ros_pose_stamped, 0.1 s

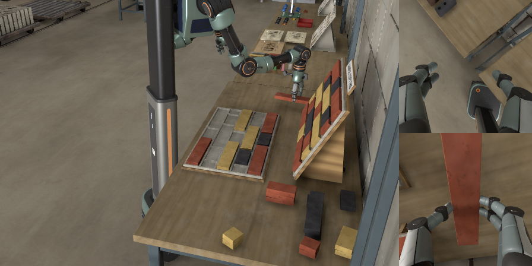R 535 -237 927, 0 0 -100, 76 65 0, 44, tips 0 -30 145, 12 31 146, -12 31 146. L 400 291 1010, 39 14 -91, 16 -98 -8, 102, tips 0 60 146, 12 -59 147, -12 -59 147. Base. Camera -701 -1860 1791, 35 81 -48, 92 -39 0
right_pose: {position: {x: 0.5350, y: -0.2374, z: 0.9266}, orientation: {x: -0.421, y: -0.907, z: 0.001, w: 0.000}}
right_gripper: {position: 0.0437}
right_thumb: {thumb_x: 0.0000, thumb_y: -0.0301, thumb_z: 0.1446}
right_index: {index_x: 0.0115, index_y: 0.0306, index_z: 0.1461}
right_middle: {middle_x: -0.0115, middle_y: 0.0307, middle_z: 0.1461}
left_pose: {position: {x: 0.4001, y: 0.2907, z: 1.0095}, orientation: {x: -0.974, y: -0.068, z: -0.206, w: 0.056}}
left_gripper: {position: 0.1017}
left_thumb: {thumb_x: 0.0000, thumb_y: 0.0598, thumb_z: 0.1458}
left_index: {index_x: 0.0115, index_y: -0.0593, index_z: 0.1467}
left_middle: {middle_x: -0.0115, middle_y: -0.0588, middle_z: 0.1467}
base: {forward: 0.0000, left: 0.0000, turn_left: 0.000}

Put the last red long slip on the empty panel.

right_pose: {position: {x: 0.5089, y: -0.2360, z: 0.9312}, orientation: {x: -0.479, y: -0.878, z: 0.001, w: 0.000}}
right_gripper: {position: 0.0288}
right_thumb: {thumb_x: 0.0000, thumb_y: -0.0017, thumb_z: 0.1339}
right_index: {index_x: 0.0115, index_y: 0.0068, index_z: 0.1392}
right_middle: {middle_x: -0.0115, middle_y: 0.0069, middle_z: 0.1391}
left_pose: {position: {x: 0.3999, y: 0.2905, z: 1.0097}, orientation: {x: -0.974, y: -0.068, z: -0.206, w: 0.056}}
left_gripper: {position: 0.1020}
left_thumb: {thumb_x: 0.0000, thumb_y: 0.0593, thumb_z: 0.1454}
left_index: {index_x: 0.0115, index_y: -0.0589, index_z: 0.1467}
left_middle: {middle_x: -0.0115, middle_y: -0.0594, middle_z: 0.1472}
